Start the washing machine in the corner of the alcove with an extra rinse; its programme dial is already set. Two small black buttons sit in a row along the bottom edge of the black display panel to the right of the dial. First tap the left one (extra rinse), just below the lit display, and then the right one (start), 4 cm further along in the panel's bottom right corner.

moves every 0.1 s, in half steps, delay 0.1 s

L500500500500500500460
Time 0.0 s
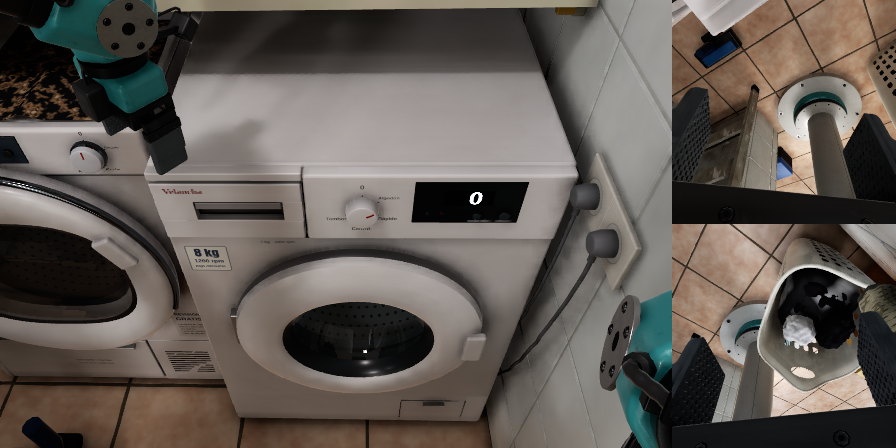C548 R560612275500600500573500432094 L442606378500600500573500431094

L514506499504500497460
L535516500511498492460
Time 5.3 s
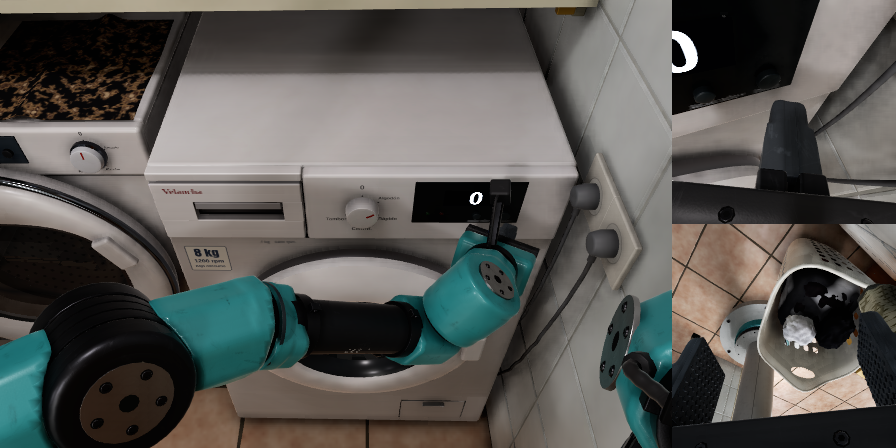C548 R560612275500600500573500432094 L558652380544541580588500452000

L504502520
L502502524
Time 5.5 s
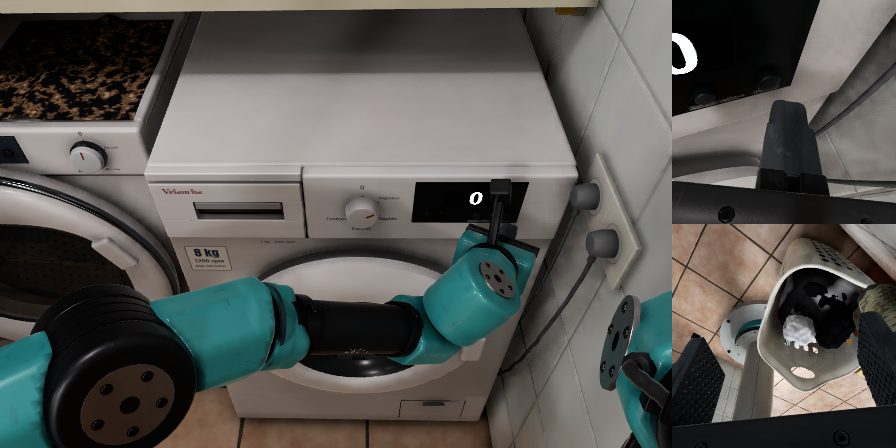C548 R560612275500600500573500432094 L559652380544541580588500452000

L502500520
L500498512
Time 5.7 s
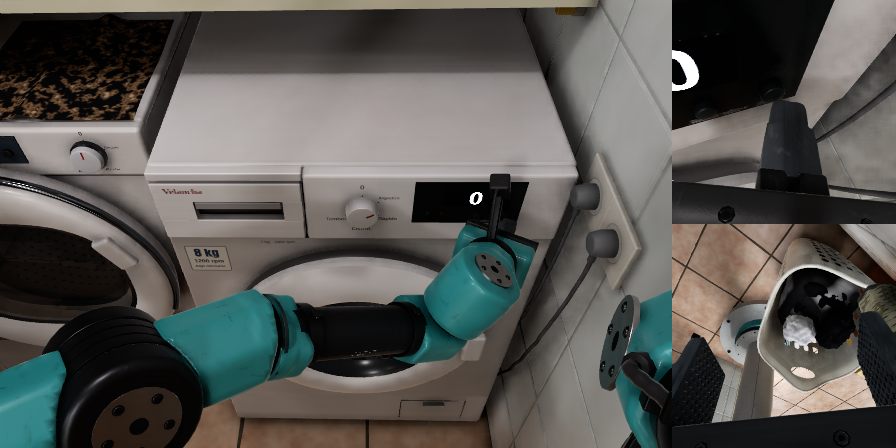C548 R560612275500600500573500432094 L559652383544541580588500452000

L500500502
L499500494
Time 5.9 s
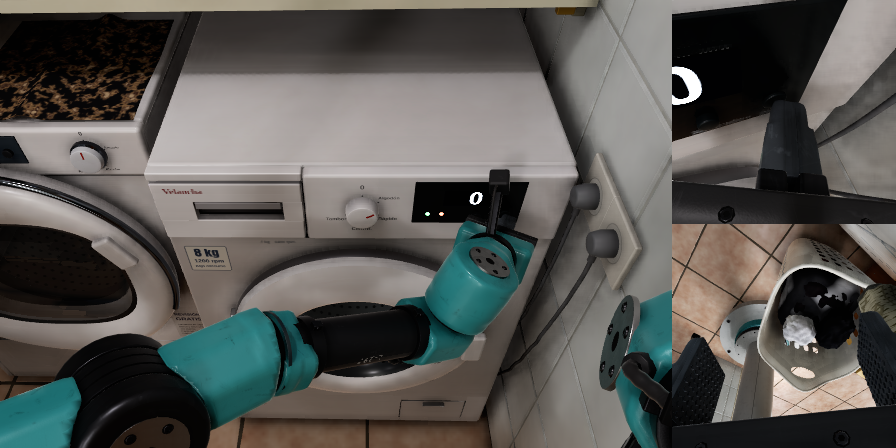C548 R560612275500600500573500432094 L559652384544541580588500452000

L499500482
L496500480
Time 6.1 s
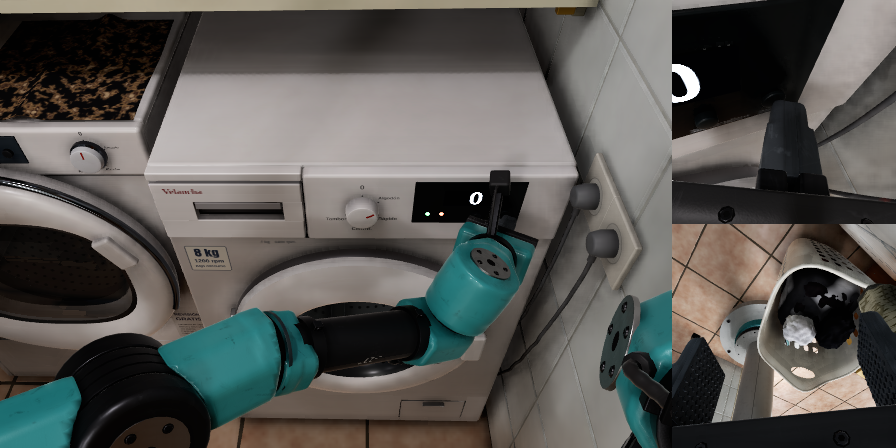C548 R560612275500600500573500432094 L559653383544541580588500452000

L497500486
hold
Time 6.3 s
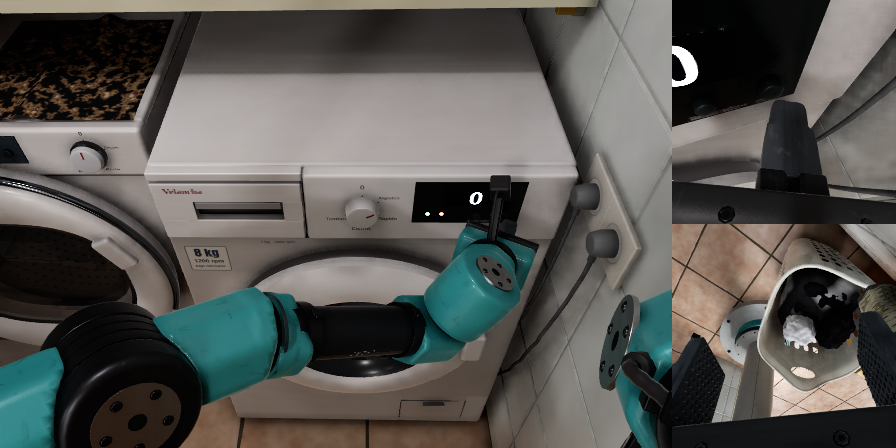C548 R560612275500600500573500432094 L559653381544541580588500452000

hold
hold
